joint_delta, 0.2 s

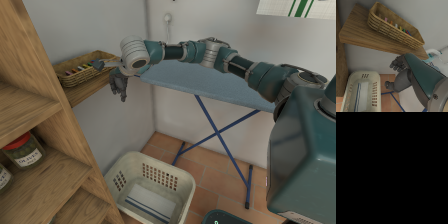R joints 91 36 -78 99 52 -95 86, 625 -106 959, 9 6 -99, 88 -46 5, 45, tips 15 17 124, 21 77 126, 4 77 125, -12 78 121, -28 80 109. Torso joints 574. Camera 221 311 1320, 33 -70 -63, -91 -42 0

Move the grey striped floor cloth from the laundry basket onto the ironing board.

R442510475517464594448507t500497500i500503500m500503500r500503500l500503500 T503
